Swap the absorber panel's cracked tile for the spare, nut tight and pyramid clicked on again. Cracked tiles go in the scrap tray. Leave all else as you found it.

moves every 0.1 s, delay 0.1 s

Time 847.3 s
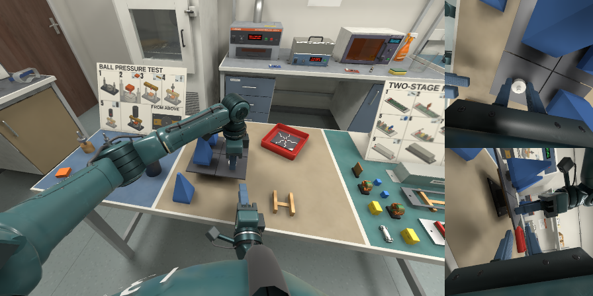C542 R513610331500506600500400506026e574615229 L507614355499600499502501600030e444570317

hold
L500500500500500500497
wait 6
L500501500
hold
hold
L500501500500511500500
L500501500500523500500e497494503
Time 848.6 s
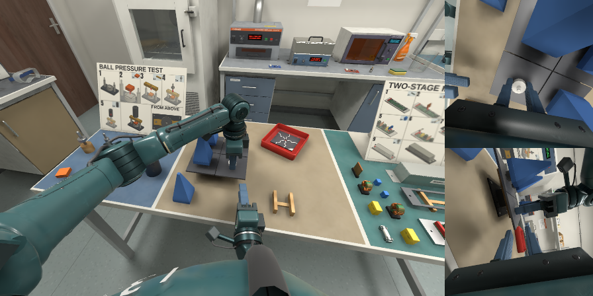C542 R513610331500506600500400506026e574615230 L507614356499600499502501600027e444571317

L500501500500535500500
L500501500500544500500
L500500500500548500500
L500500500500549500500
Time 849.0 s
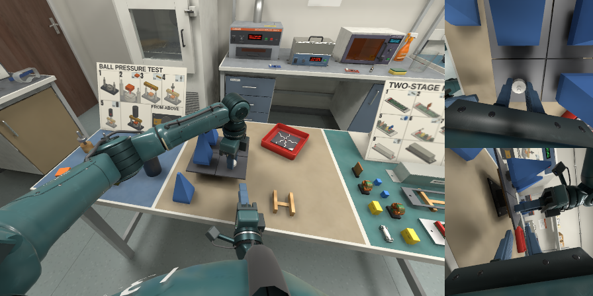C542 R514611329500506600500400506026e574616228 L508615354499600500549501587027e444569317

L500500500500549500500e497491503
L500500500500549500500
L500500500500549500500
L500500500500549500500
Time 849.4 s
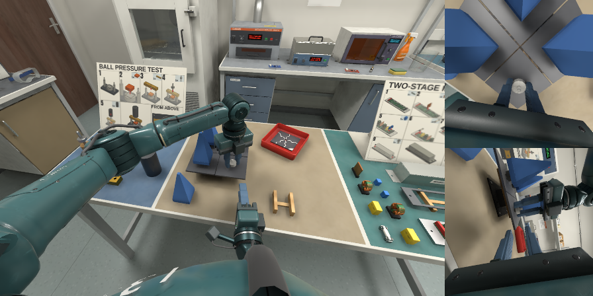C542 R513610331500506600500400506026e574615230 L508614356499600501595501530027e442564320

L500500500500550500500
L500500500500549500500e498492502
L500500500500549500500
L500500500500547500500
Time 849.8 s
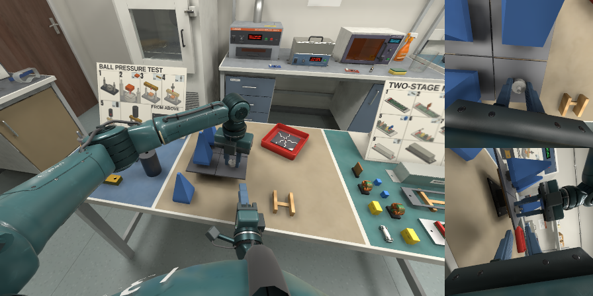C542 R513610331500506600500400506026e574615230 L508614356500600501590501457027e442562320

L500500499500539500500
L500500499500528500500
L500500500500516500500
hold
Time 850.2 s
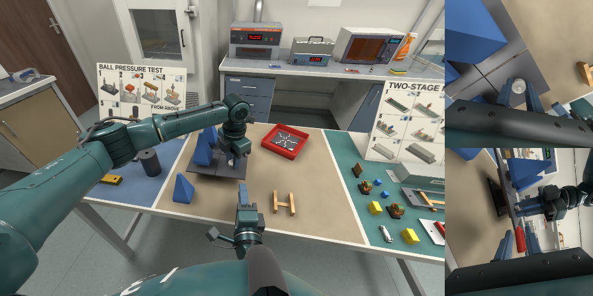C542 R512615329500506600500400506026e572619228 L506619354500600501552501415027e440565319

hold
L500500500500500500509
hold
hold
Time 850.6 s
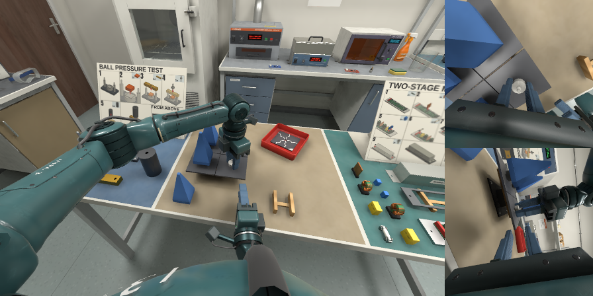C542 R512615330500506600500400506026e572619228 L507619355500600501548501412031e440565319

hold
L500500500500498500500
L500500500500489500500
L500500499500478500500
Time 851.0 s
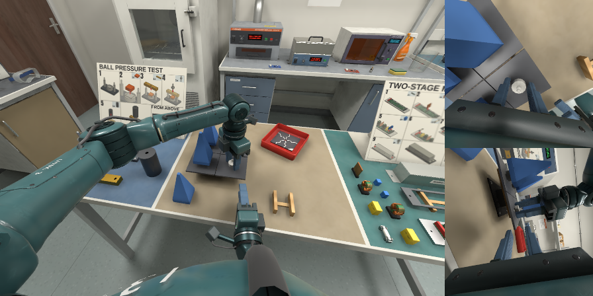C542 R512615330500506600500400506026e572619228 L507619355500600501549501413036e440565319

L500500499500466500500e500501500
L500500500500456500500
L500500501500452500500
L500500500500451500500
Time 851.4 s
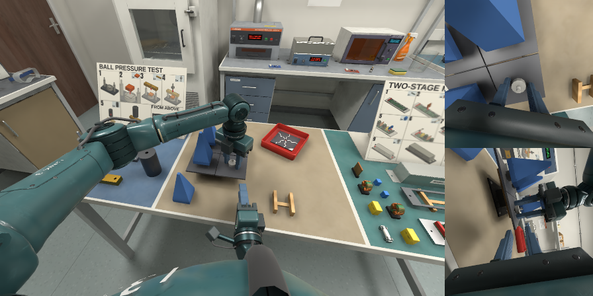C542 R513610331500506600500400506026e574615229 L508614356500600501584501445036e441561321

L500500500500451500500
L500500500500450500500e502504499
L500500500500450500500
L500500500500451500500
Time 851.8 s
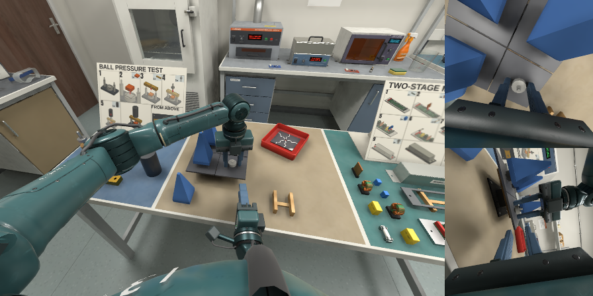C542 R513610331500506600500400506026e574615230 L508614356499600500598501518036e442564320

L500501500500451500500
L500501500500451500500
L500500500500451500500e502505498
L500500500500453500500
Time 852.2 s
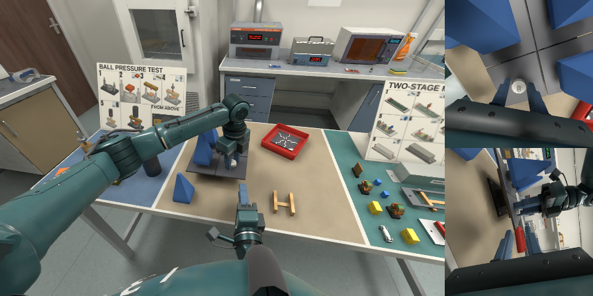C542 R513610331500506600500400506026e574615229 L508614356499600500560501580036e443568318

L500500500500461500500
L500500500500472500500
L500500500500485500500
hold
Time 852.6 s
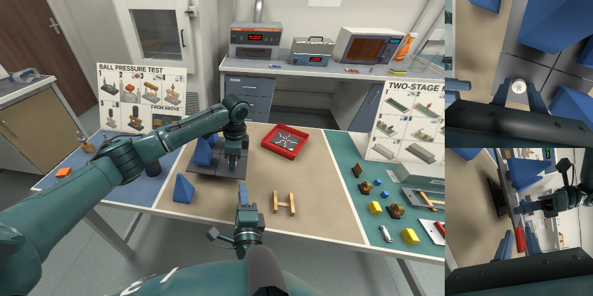C542 R512615330500506600500400506026e572620228 L506619354499600499506501600036e442575316

hold
L500500500500501500497
hold
hold
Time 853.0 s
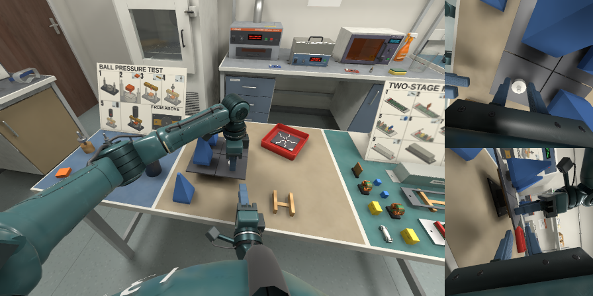C542 R512615330500506600500400506026e572620228 L506619354499600499502501600036e443575316

L500500500500500500497
hold
L500500500500500500497
hold
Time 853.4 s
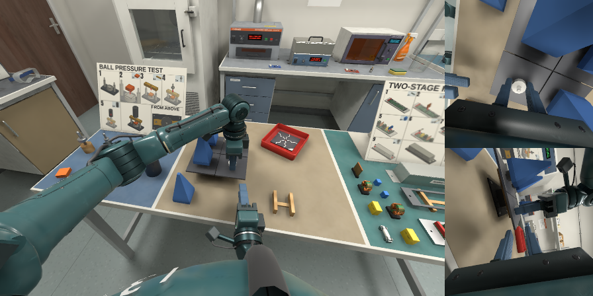C542 R512615330500506600500400506026e572620228 L506619354499600499502501600030e442575316

L500500500500500500497
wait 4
L500500500500510500500
L500500500500522500500
L500500500500535500500
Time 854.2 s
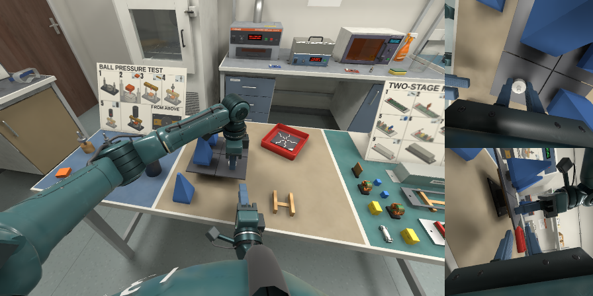C542 R512615330500506600500400506026e572620228 L506619354499600499508501600027e442575316

L500500500500545500500e496491504
L500500500500548500500
L500500500500549500500
L500500500500549500500
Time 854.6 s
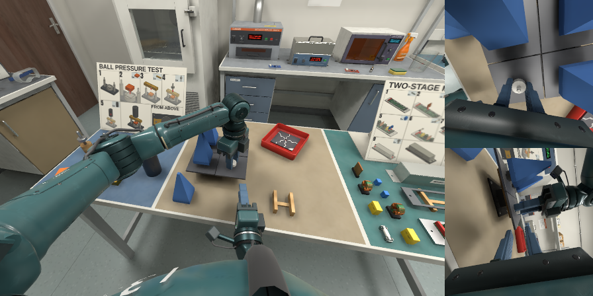C542 R514611329500506600500400506026e574616228 L508615354499600500565501576027e443568317

L500500500500549500500
L500500500500550500500e497492502
L500500500500550500500
L500500500500549500500
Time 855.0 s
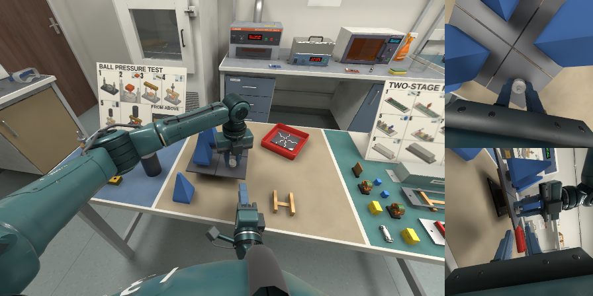C542 R514610331500506600500400506026e574615230 L508614356499600500599501512027e442564320

L500500500500549500500
L500500500500549500500e497492502
L500500500500547500500
L500499500500539500500
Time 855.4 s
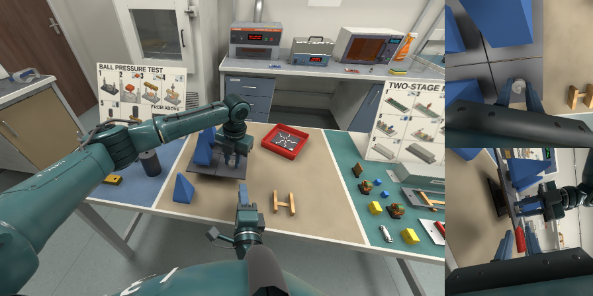C542 R513610331500506600500400506026e574615229 L508614356500600501581501441027e442561321

L500499500500528500500
L500499500500515500500
hold
hold
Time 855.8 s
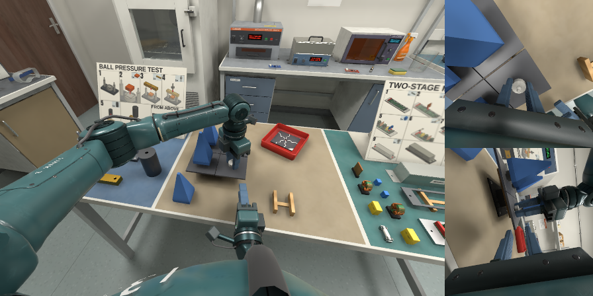C542 R513610331500506600500400506026e574615229 L508614356500600501549501413027e441560321

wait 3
L500498500
hold
hold
L499498500500500500509
hold
hold
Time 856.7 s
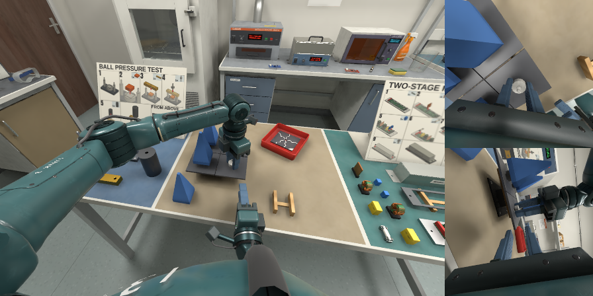C542 R513610331500506600500400506026e574615229 L508614356500600501548501412027e441560321

hold
L500501499500495500500
L500501499500485500500
L500501500500472500500
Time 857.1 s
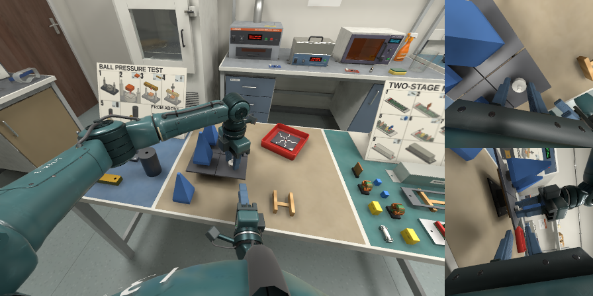C542 R513610331500506600500400506026e574615229 L508613356500600501551501414036e441560321

L501500500500460500500
L501500500500453500500e501503499
L500501500500451500500
L500500500500451500500
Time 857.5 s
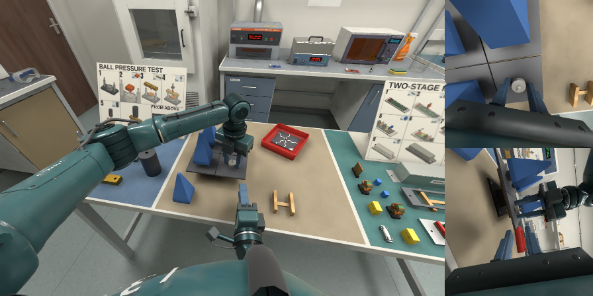C542 R513610331500506600500400506026e574615229 L508614356499600501589501454036e442562320

L500500500500450500500
L500500501500451500500
L500500500500451500500e500504498
L500500500500450500500
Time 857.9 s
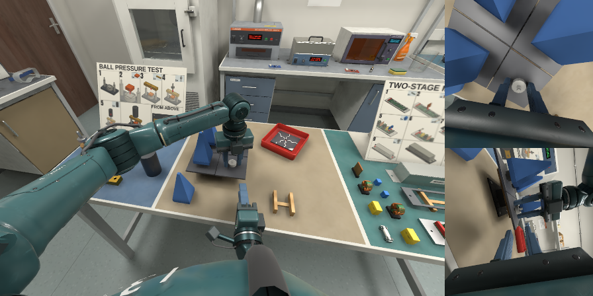C542 R513610331500506600500400506026e574615230 L508614356499600500597501526036e443565319

L500500500500451500500
L500501500500451500500
L500500500501451500500
L500500500501457500500e501505498
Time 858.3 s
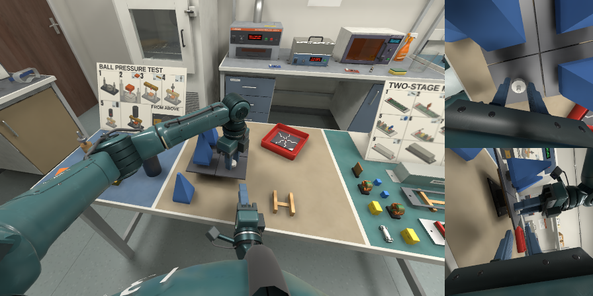C542 R513610331500506600500400506026e574615229 L507614356499600499552501585036e443567318

L500500500500467500500
L500500500500478500500
hold
hold
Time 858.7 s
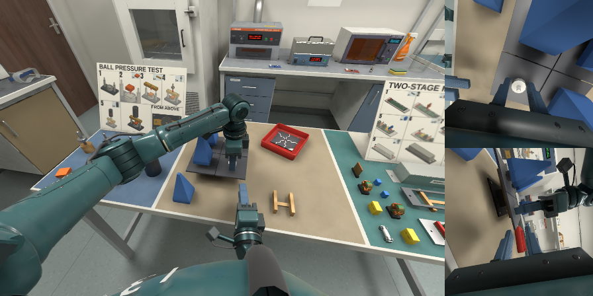C542 R513610331500506600500400506026e574615229 L507614356499600499503501600036e444569318

hold
L500500500500500500497
hold
L500500500500500500497
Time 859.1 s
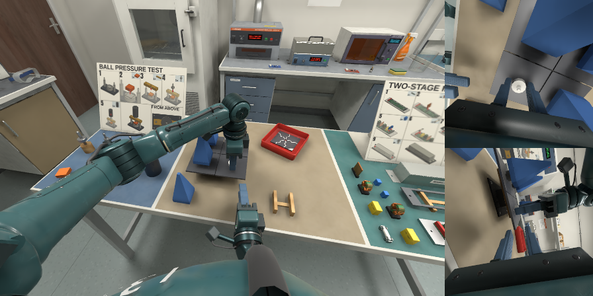C542 R513610331500506600500400506026e574615229 L507614355499600499502501600033e444570318

hold
L500500500500500500497
hold
L500500500500500500497
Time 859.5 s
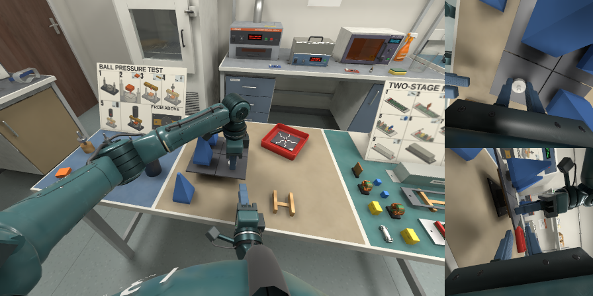C542 R513610331500506600500400506026e574615229 L507614355499600499502501600027e444570318

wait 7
L500501500
hold
hold
L500501500500510500500
L500501500500523500500
L500501500500535500500
L500501500500544500500
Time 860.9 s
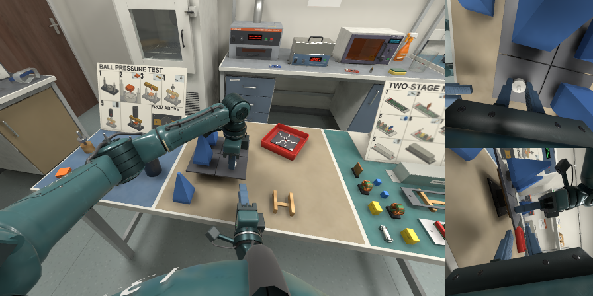C542 R512615330500506600500400506026e572620228 L506618354499600500525501597027e442574317

L500501500500548500500e496490504
L500501500500549500500
L500501500500549500500
L500501500500549500500
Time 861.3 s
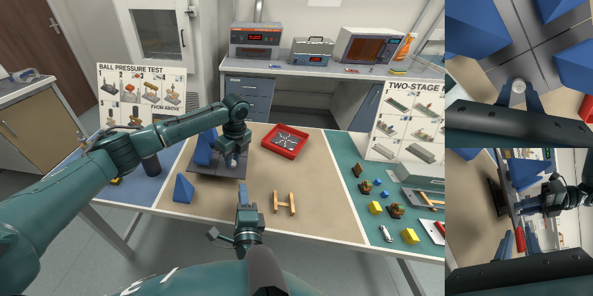C542 R513610331500506600500400506026e574615230 L508614356499600500583501556027e443565319

L500501500500549500500
L500501500500550500500
L500501500500550500500
L500501500500550500500e498491503
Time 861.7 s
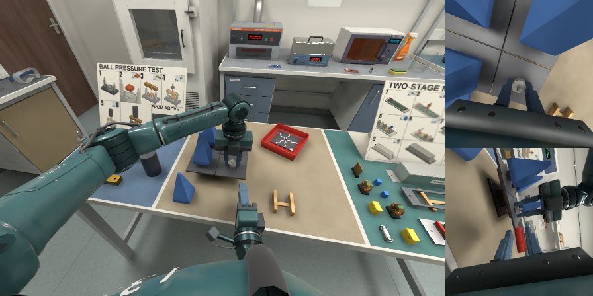C542 R513610331500506600500400506026e574615230 L508614356500600501599501485027e442563320

L500501500500549500500
L500501500500547500500
L500501500500539501500
L500501500500528501500
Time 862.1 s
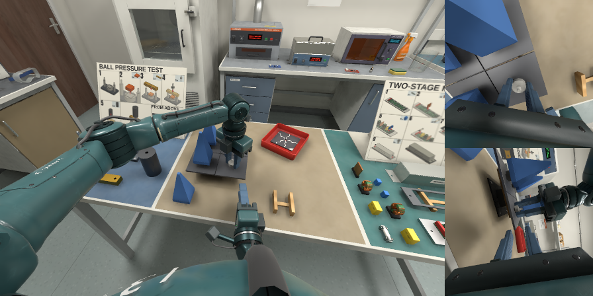C542 R513610331500506600500400506026e574615230 L508614356500600501564501423027e441560321

L500501500500515500500
L500501500500505500500
hold
hold
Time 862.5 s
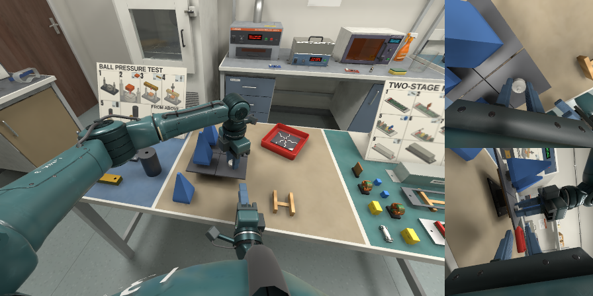C542 R513610331500506600500400506026e574615230 L508614356500600501548501412027e441560321

L500501500500499500509
hold
hold
hold
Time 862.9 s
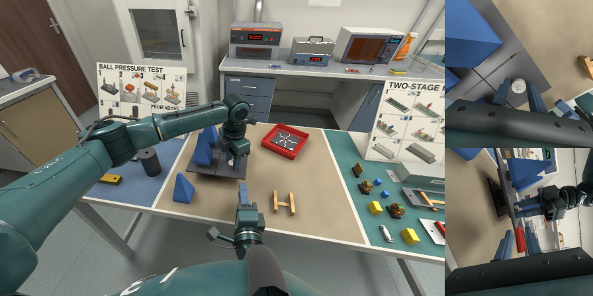C542 R513610331500506600500400506026e574615230 L508614356500600501548501412036e441560321

L500499500500495500500
L500499500500485500500
L500500500500472500500
L500500500500460500500e500502499
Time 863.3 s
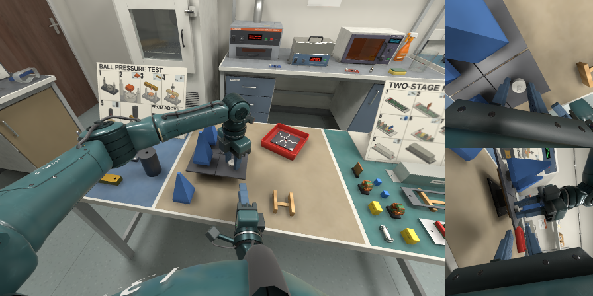C542 R513610331500506600500400506026e574615230 L508614356500600501562501421036e441560321

L500500500500453500500
L500500500500451500500
L500500500500451500500
L500500500500450500500
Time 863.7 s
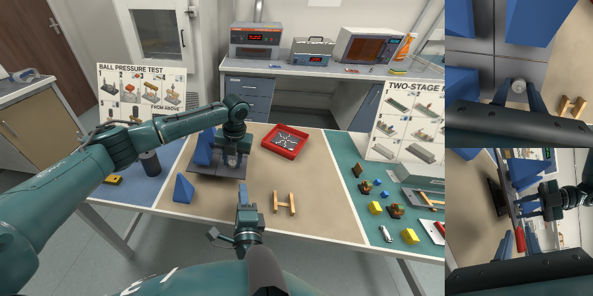C542 R512615330500506600500400506026e572619228 L506619355500600501598501480036e440567319

L500501500500450500500e501506498
L500500500500451500500
L500499500500451500500
L500500499500451500500e501505498
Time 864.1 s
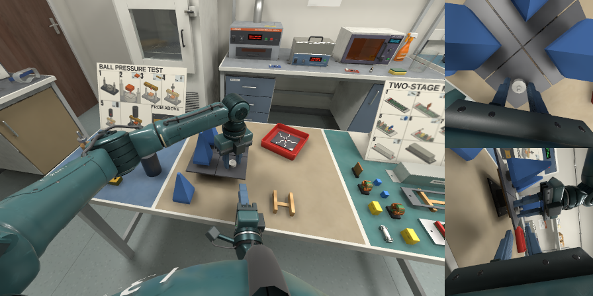C542 R513610331500506600500400506026e574615229 L507614356499600500585501552036e442565319

L500500500500451500500
L500500500500451500500
L500501500500456500500
L500500500500466500500
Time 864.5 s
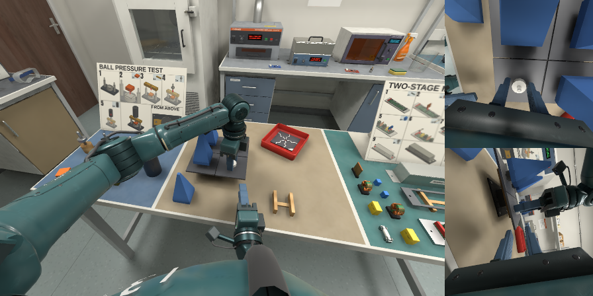C542 R512615330500506600500400506026e572619228 L506619354499600499528501596036e442573317

L500500500500479500500
L500500500500491500500
hold
hold
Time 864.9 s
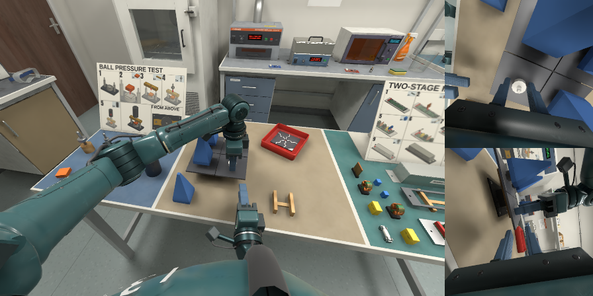C542 R512615330500506600500400506026e572619228 L506619354499600499502501600036e442575316

L500500500501500500497
hold
L500500500500500500497
hold
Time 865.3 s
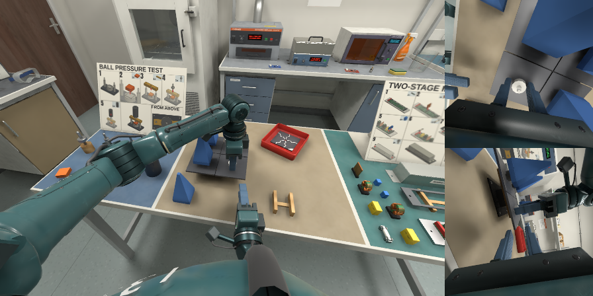C542 R512615330500506600500400506026e572619228 L506619354499600500502500600030e442575316

L501500500500501500497
hold
L500500500500500500497
hold
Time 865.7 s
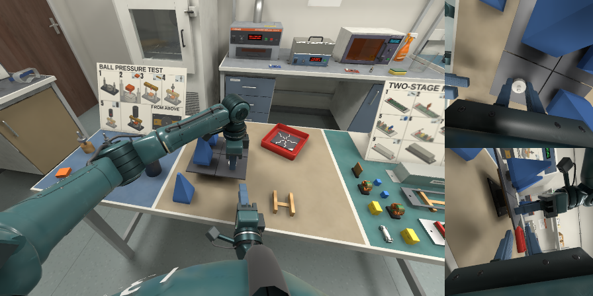C542 R515610329501506600500400506026e575615227 L509614354499600500503500600027e445570316

hold
L500500500500500500497
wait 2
L500500500500506500500
L500500500500512500500
L500500500500518500500e498494503
